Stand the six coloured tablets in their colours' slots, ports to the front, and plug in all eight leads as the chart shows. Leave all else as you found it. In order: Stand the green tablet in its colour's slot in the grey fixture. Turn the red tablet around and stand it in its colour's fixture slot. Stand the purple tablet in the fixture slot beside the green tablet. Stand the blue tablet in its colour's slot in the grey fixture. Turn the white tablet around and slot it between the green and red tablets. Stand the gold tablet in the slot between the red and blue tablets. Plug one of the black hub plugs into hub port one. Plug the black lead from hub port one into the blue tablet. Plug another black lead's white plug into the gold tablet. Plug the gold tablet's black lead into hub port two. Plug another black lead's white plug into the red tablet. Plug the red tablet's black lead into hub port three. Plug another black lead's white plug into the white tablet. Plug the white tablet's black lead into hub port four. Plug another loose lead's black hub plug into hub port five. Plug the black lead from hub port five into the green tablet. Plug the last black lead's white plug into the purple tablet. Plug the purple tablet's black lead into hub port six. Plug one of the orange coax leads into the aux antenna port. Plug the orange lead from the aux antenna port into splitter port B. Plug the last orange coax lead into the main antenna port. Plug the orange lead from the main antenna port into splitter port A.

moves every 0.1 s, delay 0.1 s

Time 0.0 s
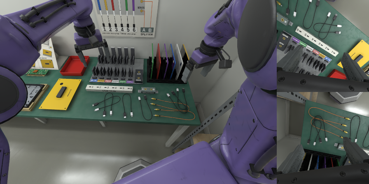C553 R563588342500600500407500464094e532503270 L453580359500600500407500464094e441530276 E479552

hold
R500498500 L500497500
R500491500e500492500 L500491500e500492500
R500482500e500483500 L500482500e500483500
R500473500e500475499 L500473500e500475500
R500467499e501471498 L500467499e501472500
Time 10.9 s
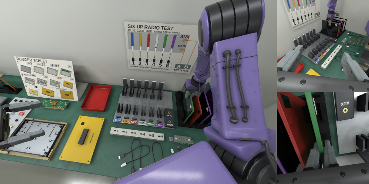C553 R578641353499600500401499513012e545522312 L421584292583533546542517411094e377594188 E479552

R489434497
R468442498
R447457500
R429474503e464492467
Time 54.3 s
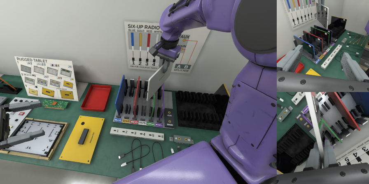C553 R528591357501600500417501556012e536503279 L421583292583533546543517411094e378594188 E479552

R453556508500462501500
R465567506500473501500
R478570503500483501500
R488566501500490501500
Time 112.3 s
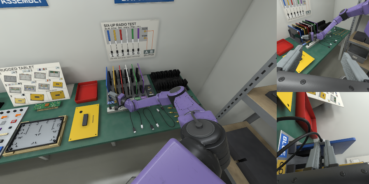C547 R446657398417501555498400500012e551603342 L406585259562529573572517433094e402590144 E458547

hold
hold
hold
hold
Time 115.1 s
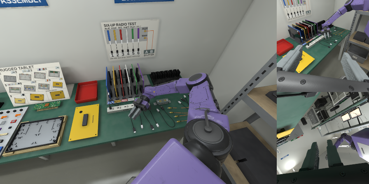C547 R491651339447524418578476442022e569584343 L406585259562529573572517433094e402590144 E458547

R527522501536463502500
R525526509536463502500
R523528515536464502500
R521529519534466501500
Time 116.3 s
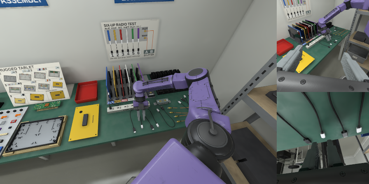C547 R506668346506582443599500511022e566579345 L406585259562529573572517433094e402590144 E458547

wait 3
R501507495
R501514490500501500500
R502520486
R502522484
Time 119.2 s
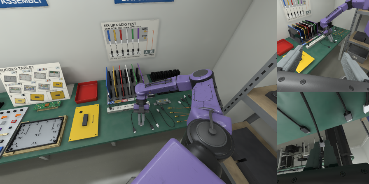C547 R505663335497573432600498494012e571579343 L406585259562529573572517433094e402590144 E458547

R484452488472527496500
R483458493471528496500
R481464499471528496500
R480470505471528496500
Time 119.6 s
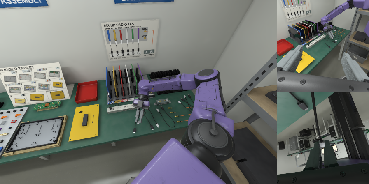C547 R500648332478552417594488468012e575577342 L406585259562529573572517433094e402590144 E458547

R479476510471528497500
R478480514472529497500
R478484517472529496500
R478487520472529496500
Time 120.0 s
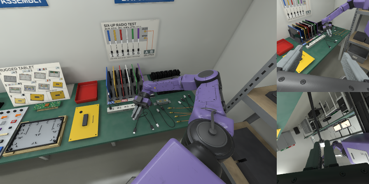C547 R494641334455527415581472448012e576578341 L406585259562529573572517433094e402590144 E458547

R478489522472528496500
R478491523472528496500
R479492524472528496500
R479493525472528496500
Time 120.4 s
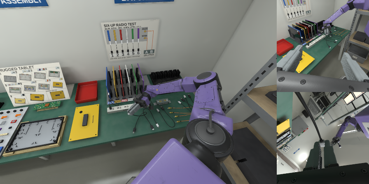C547 R487637341432506427562452438012e576581341 L406585259562529573572517433094e402590144 E458547

R480494526473529496500
R481495526473529496500
R481497528473529496500
R481500530472528496500
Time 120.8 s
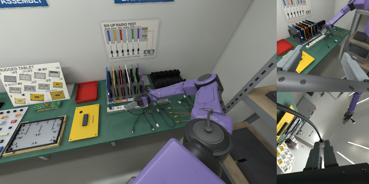C547 R481635349413491451541432439012e577582340 L406585259562529573572517433094e402590144 E458547

R480504533472528496500
R479509536472528496500
R479516541472528496500
R480523545472528496500
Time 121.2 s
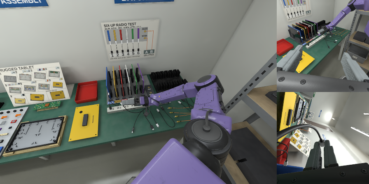C547 R474636359403485482522414454012e578584339 L406585259562529573572517433094e402590144 E458547

R480530550473529495500e485519504
R480535552473529495500
R480539552474527495500
R481540551475526496500
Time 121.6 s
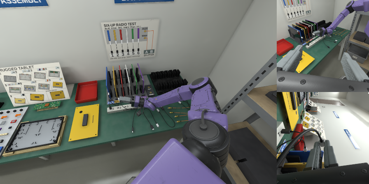C547 R468645374402489515507403476012e574588340 L406585259562529573572517433094e402590144 E458547

R482536548479521497500
R482529543484517497500
R484519536490511498500
R485510528
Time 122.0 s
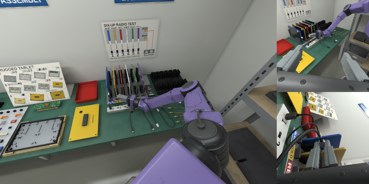C547 R463655389407498537501400497012e565594342 L406585259562529573572517433094e402590144 E458547

R489504518497503499500
hold
hold
hold
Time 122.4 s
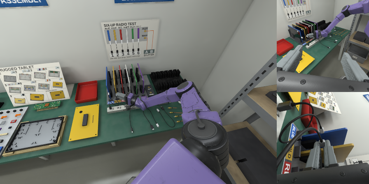C547 R460657395409500541500400501012e560597343 L406585259562529573572517433094e402590144 E458547

hold
hold
hold
hold
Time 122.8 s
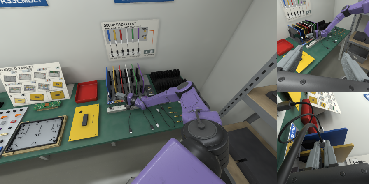C547 R459657395409500541500400501012e560597343 L406585259562529573572517433094e402590144 E458547

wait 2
R500500501
R500500503
R500500504501501501500
R500499505
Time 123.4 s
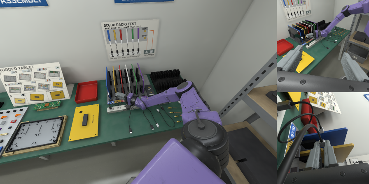C547 R459657395409500541500400500012e559597343 L406585259562529573572517433094e402590144 E458547

R499499506
R499499507500501500500
R499500507
R498500507
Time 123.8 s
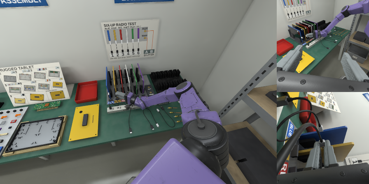C547 R459657397409499542501400500012e559597343 L406585259562529573572517433094e402590144 E458547

R498500507
R498500507
R498500507
R498500508
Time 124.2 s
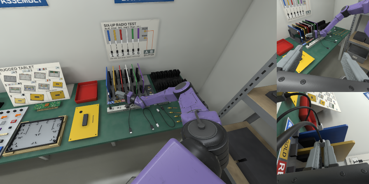C547 R459657399409499542501400500012e557597343 L406585259562529573572517433094e402590144 E458547

R498500510
R498500511
R498500511
hold
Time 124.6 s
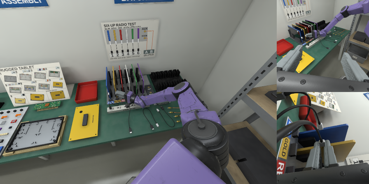C547 R458657400409500541500400500012e556598344 L406585259562529573572518433094e402590144 E458547

hold
hold
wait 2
R499500504
R500500501500502500514
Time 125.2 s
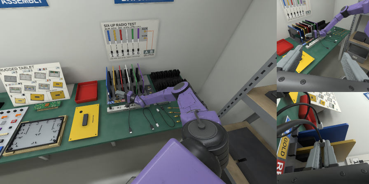C547 R458657401409500541500400500012e556598344 L406585259562529573572518433094e402590144 E458547

R500500500500502500511
hold
R501500498500500500500
hold
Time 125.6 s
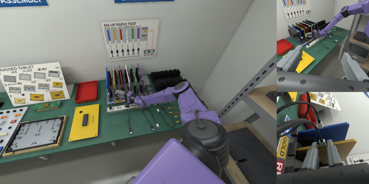C547 R458657400409500542500400500023e557598343 L406585259562529573572517432094e402590143 E458547

hold
hold
hold
hold
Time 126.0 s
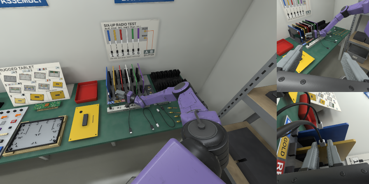C547 R458657400409500542500400500023e556598343 L406585259562529573572517433094e402590144 E458547

R510499495
R521499490
R533499483501499500500
R539496476503497501500
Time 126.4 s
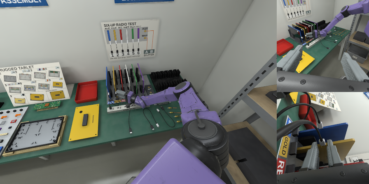C547 R462657398409500542500400500023e561596343 L406585259562529573572517433094e402590144 E458547

R534485465509491501500
R525471455516484502500
R517460445524476503500
R512454438530470504500
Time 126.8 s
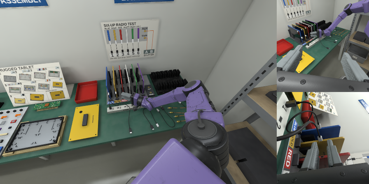C547 R471654390407497536501400493023e569593341 L406585259562529573572517432094e402590144 E458547

R510455435533467504500
R510458436534465504500
R509466440535465504500
R509473445535464504500
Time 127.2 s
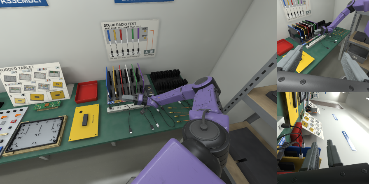C547 R474640371401487503511407464023e577586339 L406585259562529573572517432094e402590144 E458547

R509483451535464504500
R509491457535464504505
R509498461535464504500
R509502464535464504500
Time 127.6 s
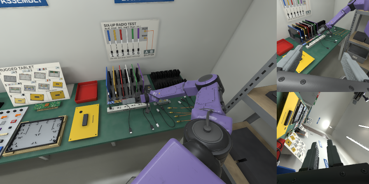C547 R477633356408490463532426441025e578582340 L406585259562529573572517433094e402590144 E458547

R509505467535465503500
R510506468535465503500
R510507470535465503500
R511508471535465504500
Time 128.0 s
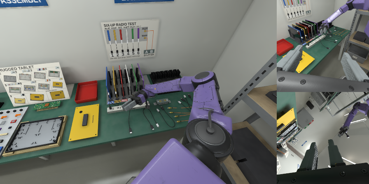C547 R480634345428506431558452435028e573581342 L406585259562529573572517433094e402590144 E458547

R510510474535465504503
R510512477536465504500
R509516482536465503496e486490506
R508521487535466503500e484493506
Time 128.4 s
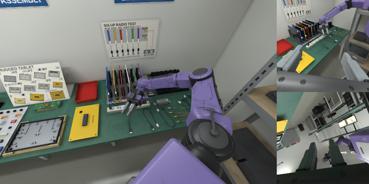C547 R483637336455533417582477447031e569577344 L406585259562529573572517433094e402590144 E458547

R506529494535466503500
R505536501535466504500
R503543506535466504500
R503547510535466504500
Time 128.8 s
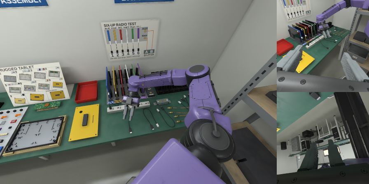C547 R485645333484562423597495475026e564575346 L406585259562529573572517433094e402590144 E458547

R502548513533468503500
R502545515530470503500
R501538513525476503500
R500529510519482502500
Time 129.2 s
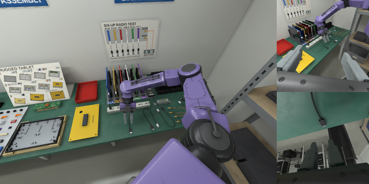C547 R486659336504585447600501510026e557575348 L406585259562529573572517433094e402590144 E458547

R499518506512489502500e493504501
Re499503500
hold
hold
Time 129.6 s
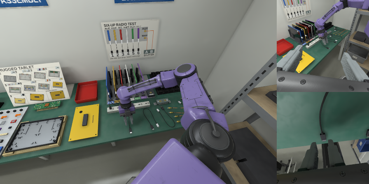C547 R486666339509592463597500526026e554576348 L406585259562529573572517433094e402590144 E458547

hold
hold
R501508498
R502516495500500499500
